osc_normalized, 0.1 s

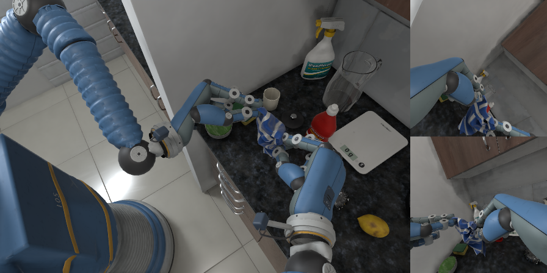R 763 -276 257, 14 81 -57, 95 5 30, 0, tips 25 63 198, 42 80 200, 11 82 200, -18 69 90. L 745 -163 309, 84 -48 -25, -50 -87 -1, 0, tips 24 -64 198, 42 -77 199, 11 -79 197, -18 -69 90. Camera 488 -458 865, 17 46 -87, 85 -52 -10

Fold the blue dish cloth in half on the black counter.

[0.009, 0.003, 0.043, -0.080, -0.059, 0.035, 1.00, 0.000, 0.000, 0.000, 0.000, 0.000, 0.000, 0.000, 0.000, 0.000, 0.000, 0.000, 0.000, -0.005, 0.014, -0.032, 0.000, -0.002, -0.009, 1.00, 0.000, 0.000, 0.000, 0.000, 0.000, 0.000, 0.000, 0.000, 0.000, 0.000, 0.000, 0.000]
